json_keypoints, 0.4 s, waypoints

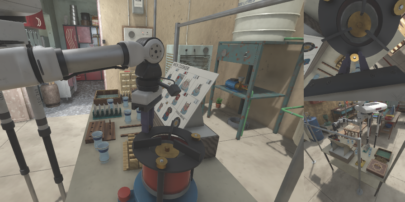R 769 -6 231, 0 0 -100, -15 -99 0, 24. Base. Camera 885 -407 471, -24 91 -35, 97 26 2
{"arm": {"points": [769.4, -5.9, 351.5, 772.2, 15.7, 231.4, 765.7, -27.8, 231.5]}, "base": [0.0, 0.0, 0.000]}

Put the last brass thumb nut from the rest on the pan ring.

{"arm": {"points": [768.4, -9.7, 347.4, 778.2, -5.3, 227.4, 760.2, -14.2, 227.3]}, "base": [0.0, 0.1, 0.000]}
